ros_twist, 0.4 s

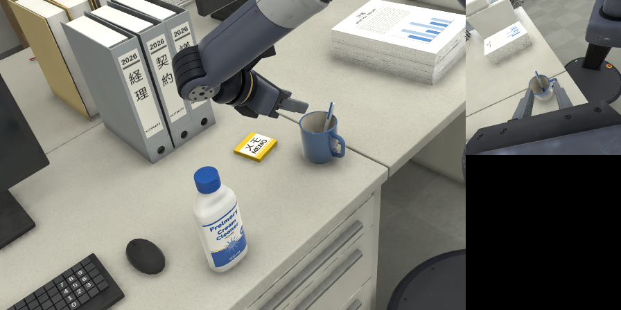R 461 -138 198, -63 -46 -63, -58 82 -2, 41. Camera 438 601 706, 16 -75 -64, -98 -7 -17

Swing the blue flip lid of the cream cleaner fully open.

twist: {linear: {x: 0.093, y: 0.143, z: 0.094}, angular: {x: 0.33, y: -0.62, z: 0.20}}
gripper: {position: 0.050}
